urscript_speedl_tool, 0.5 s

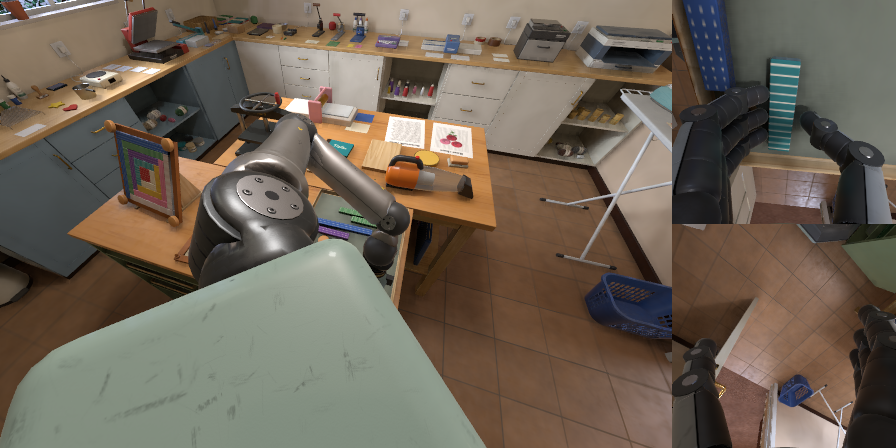R 462 285 -247, 0 100 0, -44 0 90, 126, tips 0 -75 145, 23 74 147, 0 74 147, -23 74 147. L 95 695 272, -3 100 -7, 33 7 94, 30, tips 0 24 145, 23 -22 147, 0 -23 147, -23 -23 146. Base. Head 64 52. Camera 728, 0 79 62, 100 0 0

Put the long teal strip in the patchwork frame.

speedl(in_tool([0.000, 0.000, 0.000, 0.00, 0.00, 0.00]), a=5) # right
rq_move(0) # right
set_thumb([0.000, 0.000, 0.000]) # right
set_index([0.000, 0.000, 0.000]) # right
set_middle([0.000, 0.000, 0.000]) # right
set_ring([0.000, 0.000, 0.000]) # right
speedl(in_tool([0.000, 0.005, 0.008, -0.09, -0.01, 0.00]), a=5) # left
rq_move(196) # left
set_thumb([0.000, 0.000, 0.000]) # left
set_index([0.000, 0.000, 0.000]) # left
set_middle([0.000, 0.000, 0.000]) # left
set_ring([0.000, 0.000, 0.000]) # left
set_base([0.000, 0.000, 0.000])
set_head([0.00, 0.00])
